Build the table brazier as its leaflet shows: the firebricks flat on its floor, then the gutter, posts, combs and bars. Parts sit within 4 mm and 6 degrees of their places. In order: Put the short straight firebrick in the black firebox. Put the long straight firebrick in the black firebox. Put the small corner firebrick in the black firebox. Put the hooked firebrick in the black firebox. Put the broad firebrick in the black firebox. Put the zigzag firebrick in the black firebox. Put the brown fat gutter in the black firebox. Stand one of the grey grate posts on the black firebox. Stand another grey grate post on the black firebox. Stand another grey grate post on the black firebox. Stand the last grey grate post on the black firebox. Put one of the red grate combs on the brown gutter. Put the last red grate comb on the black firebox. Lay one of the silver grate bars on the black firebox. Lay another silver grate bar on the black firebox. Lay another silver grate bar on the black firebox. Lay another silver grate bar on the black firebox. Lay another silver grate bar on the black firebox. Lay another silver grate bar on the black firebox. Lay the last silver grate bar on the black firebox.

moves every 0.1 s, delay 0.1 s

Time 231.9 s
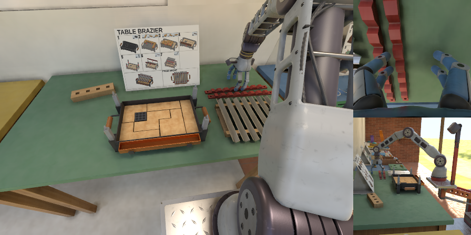C549 R582617419499600500487500599090t518447647i518553647m482553647r482447647e564506340

R500505500
R500505501
R500506502
R501506502
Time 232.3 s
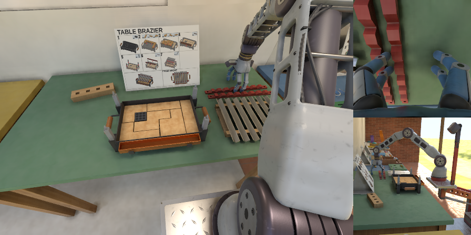C549 R582619420499600500487500599090t518447647i518553647m482553647r482447647e564507341

hold
hold
hold
Rt500503500i500497500m500497500r500503500
R500500498t500506500i500493500m500493500r500507500
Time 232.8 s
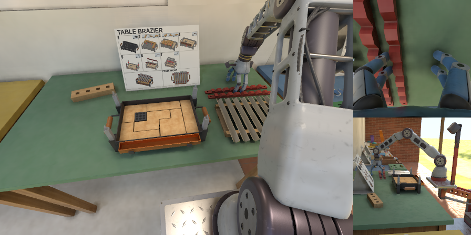C549 R582621420499600500487500599089t518447647i518553647m482553647r482447647e564508342

R500500497t500502500i500499500m500499500r500501500
R500500497t500499500i500498500m500498500
R500500497i500495500m500496500r500499500
R501500497i500493500m500493500
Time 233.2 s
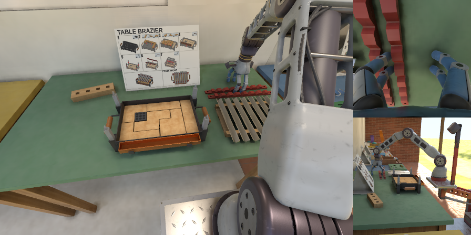C549 R582621419499600500487500599083t518449647i518549647m482549647r482450647e564508341

R501500497m500495500
R500500497500499500500i500495500m500495500
R500500496i500495500m500495500
Ri500494500m500494500
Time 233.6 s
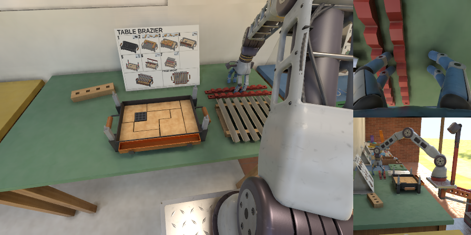C549 R582620418499600500486500599077t518449647i518542647m482542647r482451647e564507340

R500501497i500495500m500495500
R500501496i500494500m500494500
R500500496i500495500m500495500
R500500496i500494500m500494500
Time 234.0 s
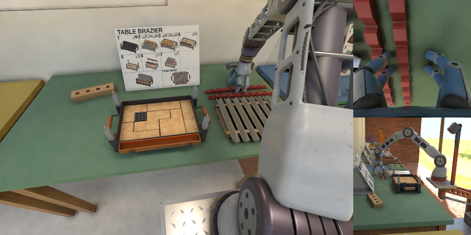C549 R582621416499600500486500599070t518449647i518535647m482536647r482451647e564506340

R500500497i500495500m500495500
R500501497i500494500m500494500
R500501497500500499500i500495500m500495500
R500500496i500494500m500493500
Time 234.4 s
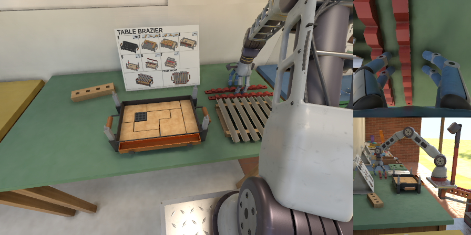C549 R582621415500600500486500599064t518449647i518529647m482530647r482451647e564505339

R500500497i500495500m500491500
R501500497i500495500m500495500
Ri500495500m500495500
Ri500493500m500495500
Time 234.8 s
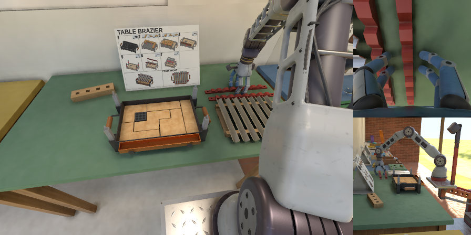C549 R582621414500600500486500599058t518449647i518523647m482522647r482451647e564504338

Ri500495500m500495500
Ri500495500m500495500
Ri500495500m500495500
Ri500495500m500495500
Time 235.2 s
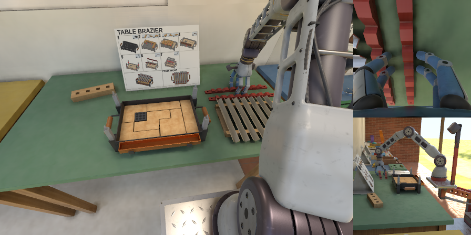C549 R582621414500600500486500599051t518449647i518516647m482516647r482451647e564504338

Ri500495500m500495500
Ri500495500m500495500
Ri500495500m500494500
Ri500495500m500494500
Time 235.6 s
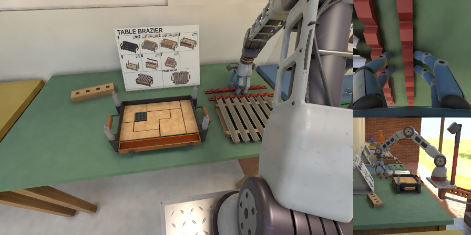C549 R582621414500600500486500599046t518449647i518510647m482510647r482451647e564504338

Rt500505500i500497499m500497499r500503500
Rt500516500i500485492m500485492r500519499
Rt500525497i500474483m500474483r500533495
Rt500526495i500471480m500470480r500536492
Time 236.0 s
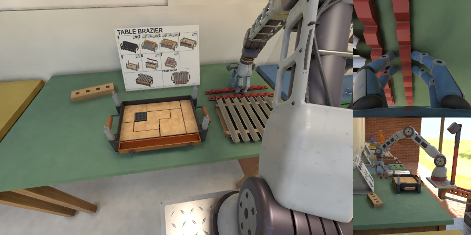C549 R582621414500600500486500599025t518460647i518501643m482501643r482462646e564504338

Rt500517496i500480487m500480486
Ri500484490m500483489
hold
hold
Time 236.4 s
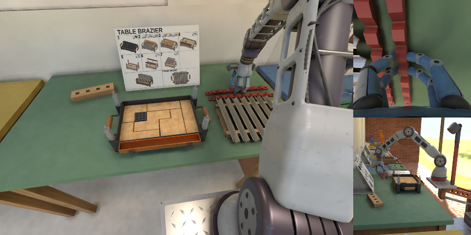C549 R582621414500600500486500599016t518464646i518495640m482496640r482464646e564504338

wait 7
R500499502
R500500503
R499500504
R499500505
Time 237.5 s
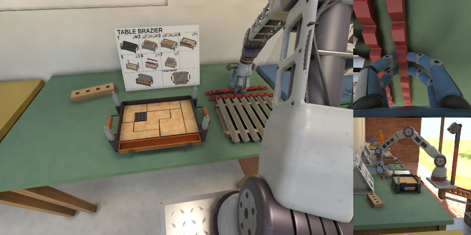C549 R582621414500600500486500599016t518464646i518496640m482496640r482464646e564505339

R499500506t500517496i500485491m500484490r500529492
R499500506
R499500505
Rt500513497i500488493m500487492r500522495
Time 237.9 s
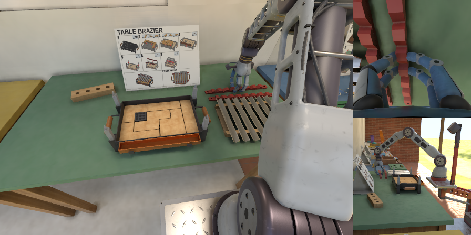C549 R582621416500600500486500599016t518464646i518496640m482496641r482465646e564506340

R500500501t500504500i500495498m500495498r500507499
Rt500499500i500500499m500499500r500499500
Ri500500499m500500499
Ri500500499m500500499r500499500
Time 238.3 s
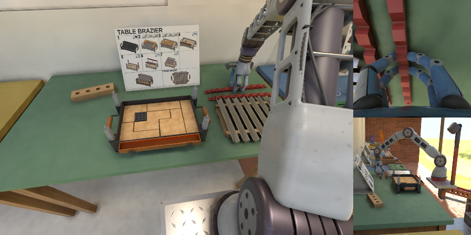C549 R582621417500600500486500599018t518463646i518497641m482497642r482463646e564506340

Rt500499500i500500499m500500499
Rt500497500i500502500m500502499r500498500
Rt500493500i500511502m500511501r500494500
Rt500496500i500519504m500520503r500495500
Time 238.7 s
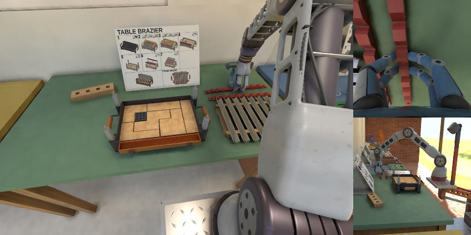C549 R582621417500600500486500599022t518461646i518499641m482499641r482462646e564506340

Rt500499500i500521504m500521504r500497500
Rt500502500i500518503m500518503r500501500
R501500499i500515502m500514502
R501500498t500503500i500513501m500513501r500503500
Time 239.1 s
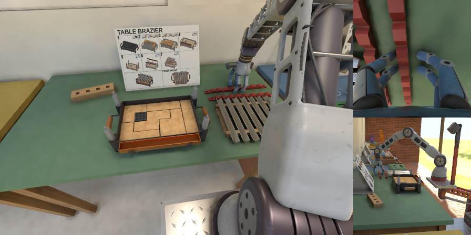C549 R582621417500600500486500599047t518458646i518520645m482521645r482458646e564506340

R501499496i500509501m500509501
R500499495t500503500r500503500
R500500494t500503500r500503500
R500500493t500503500r500503500
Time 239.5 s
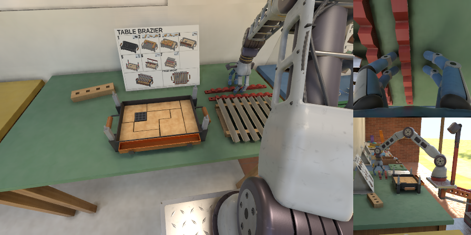C549 R582620416500600500486500599056t518461646i518533647m482533646r482460646e564505339

R501500493t500503500i500501500r500503500
R501500495t500503500r500503500
Rr500503500
R500500499
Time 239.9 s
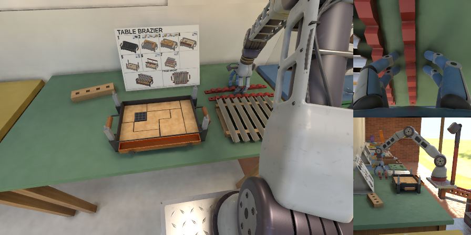C549 R582621413500600500486500599053t518464646i518534647m482534646r482464646e564504338

hold
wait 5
R500500499t500501500i500498500m500498500r500501500
R500501498500499501500t500504500i500495500m500495500r500505500
Rt500504500
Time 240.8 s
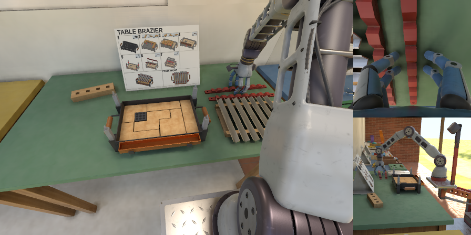C549 R582621413500600500486500599051t518466646i518534647m482533646r482466646e564503338

Rt500504500i500495500m500495500r500505500
Rt500504500i500495500m500496500r500505500
Rt500504500
Ri500494499m500495499r500505499
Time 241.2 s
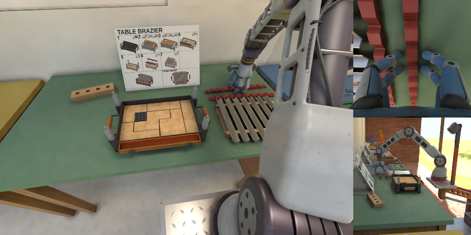C549 R582621412499600500485500599041t518471646i518528647m482527646r482472646e564503338

Rt500510498i500485496m500485496r500514496
Rt500515495i500477492m500477492r500522493
Rt500514496i500481494m500481494r500519494
Rt500510497i500484494m500483494r500517494
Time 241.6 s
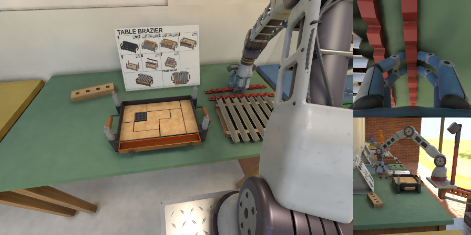C549 R582621412499600500485500599018t518482644i518516644m482516644r482482644e564503338

Rt500508498i500486495m500485495r500516495
Rt500516494i500476489m500475489r500526489
Rt500517492i500474487m500473486r500528486
Rt500517492r500528486
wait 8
R500498500
R500496500
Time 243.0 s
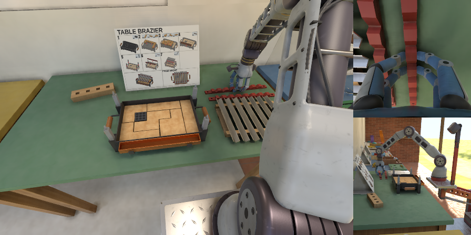C549 R582621412500600500485500599016t518483644i518515644m482515644r482483644e564503338

R500492500
R500488500
R500483499
R499480499
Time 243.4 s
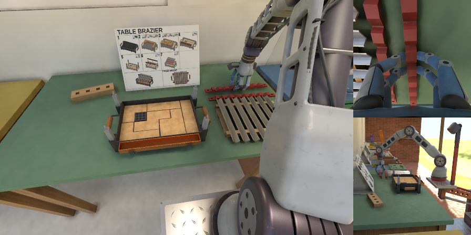C549 R582617412499600500485500599016t518483644i518515644m482515644r482483644e564502337

R499482500
R499485501
R500490500
R500493500
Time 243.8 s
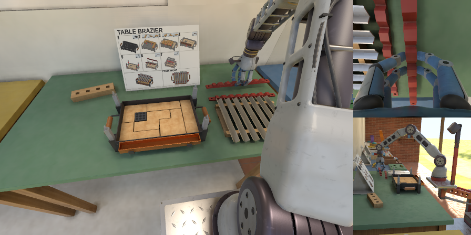C549 R582611412499600500485500599016t518483644i518515644m482515644r482483644e563499334

hold
hold
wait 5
R500497499
R499494499
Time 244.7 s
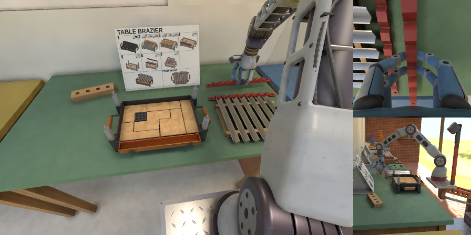C549 R582610412499600500485500599016t518483644i518515644m482515644r482483644e563499333

R499488500
R500484500
R500479499
R499476499
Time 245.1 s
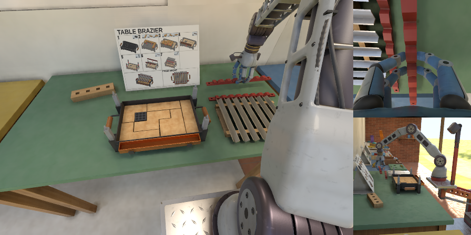C549 R582606412499600500485500599016t518483644i518515644m482515644r482483644e563497332

R497471498
R495468496
R492468492
R489471489
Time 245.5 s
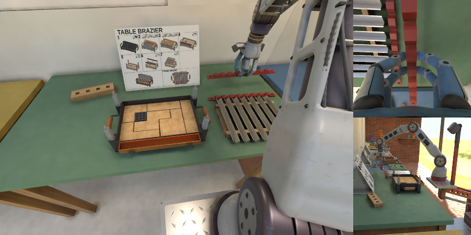C549 R581594411499600500485500599016t518483644i518515644m482515644r482483644e561492327

R485473486
R482476483
R479479481
R477484480499500500500
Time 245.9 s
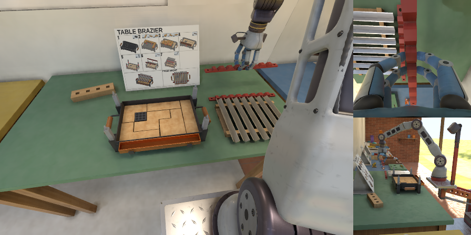C549 R575583405500600500485500599016t518483644i518515644m482515644r482483644e557485319

R475486480
R474489480
R475493479
R476497477
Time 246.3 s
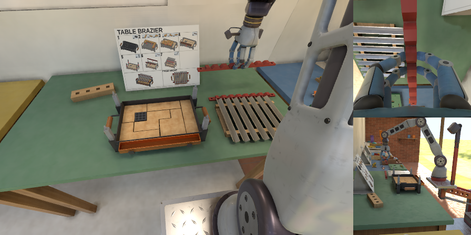C549 R564578397500600500485500599016t518483644i518515644m482515644r482483644e552479311

R476497476499501500500
R474495475t500516493m500473485r500529485
R474496476
R474497476
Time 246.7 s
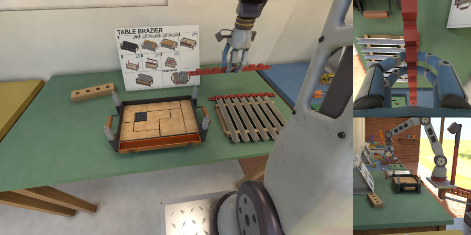C549 R554576387500600499486501599016t518483644i518515644m482515644r482483644e547474302

R474498477499500500500
R474498476
R474499476499500500500
R473500476
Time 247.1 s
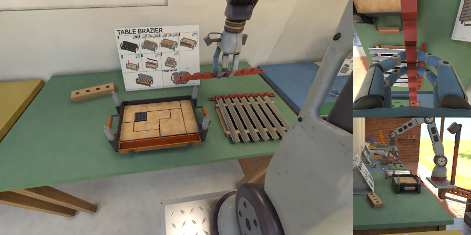C549 R543576377500600499486501599016t518483644i518515644m482515644r482483644e544470293

R473500477
R474498477
R474498478499500500500
R474499478
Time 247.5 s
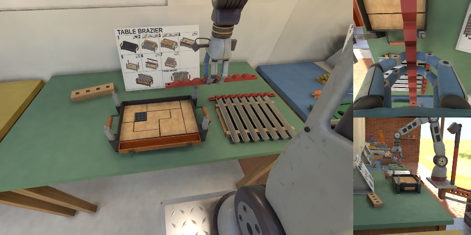C549 R532576367501600498486502599016t518483644i518515644m482515644r482483644e541468285

R473501478
R473500478
R472501477499501500500
R472500475
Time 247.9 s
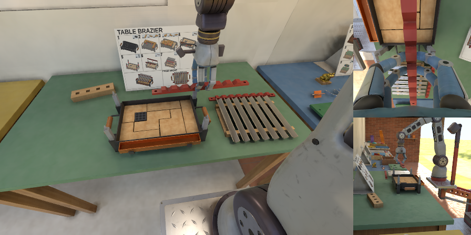C549 R520576357501600498486503599016t518483644i518515644m482515644r482483644e539467279

R473499475
R475498475
R475498477
R473499478499500500500
